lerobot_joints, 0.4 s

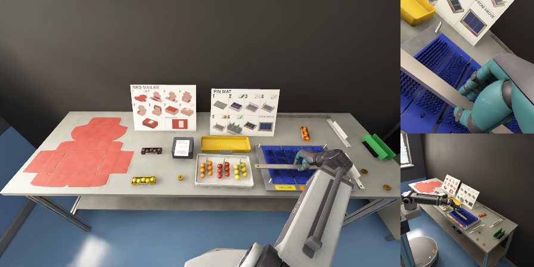R joints 42 85 10 29 -60 -52, 526 -305 110, 1 1 -100, 100 3 1, 16, tips 15 31 121, 23 62 123, 7 62 122, -8 29 71, -17 28 65. Torso joints 701. Base. Head 1 46. Camera 34 172 832, 70 2 -72, 3 -100 0
{"j1.pos": 41.6, "j2.pos": 85.1, "j3.pos": 10.3, "j4.pos": 29.0, "j5.pos": -59.8, "j6.pos": -52.4, "grip.pos": 17, "thumb_x.pos": 15.5, "thumb_y.pos": 30.6, "thumb_z.pos": 121.5, "index_x.pos": 22.9, "index_y.pos": 61.9, "index_z.pos": 122.6, "middle_x.pos": 6.8, "middle_y.pos": 61.6, "middle_z.pos": 122.3, "ring_x.pos": -7.8, "ring_y.pos": 28.7, "ring_z.pos": 71.3, "little_x.pos": -16.8, "little_y.pos": 28.2, "little_z.pos": 65.1, "t1.pos": 700.8, "forward.pos": 0.0, "left.pos": 0.0, "turn_left.pos": 0.0, "pan.pos": 1.4, "tilt.pos": 45.8}

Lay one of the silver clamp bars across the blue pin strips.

{"j1.pos": 49.9, "j2.pos": 84.4, "j3.pos": 25.4, "j4.pos": 31.6, "j5.pos": -63.1, "j6.pos": -60.4, "grip.pos": 1, "thumb_x.pos": 18.4, "thumb_y.pos": 58.3, "thumb_z.pos": 109.2, "index_x.pos": 20.6, "index_y.pos": 45.8, "index_z.pos": 116.8, "middle_x.pos": 5.3, "middle_y.pos": 45.1, "middle_z.pos": 114.3, "ring_x.pos": -8.3, "ring_y.pos": 28.6, "ring_z.pos": 68.1, "little_x.pos": -15.1, "little_y.pos": 29.4, "little_z.pos": 66.8, "t1.pos": 700.8, "forward.pos": 0.0, "left.pos": 0.0, "turn_left.pos": 0.0, "pan.pos": 1.5, "tilt.pos": 45.8}
